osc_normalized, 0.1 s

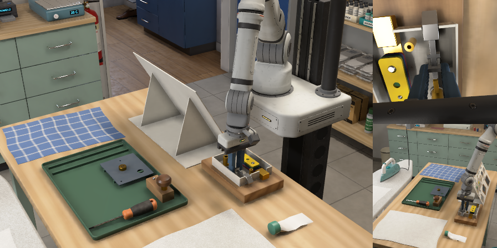R 410 253 58, 2 -1 -100, 100 -2 2, 17. Base. Camera 1240 1314 933, -46 -75 -47, -84 54 -2

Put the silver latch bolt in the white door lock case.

[0.000, 0.000, -0.009, 0.000, 0.000, 0.000, 0.84, 0.000, 0.000, 0.000]
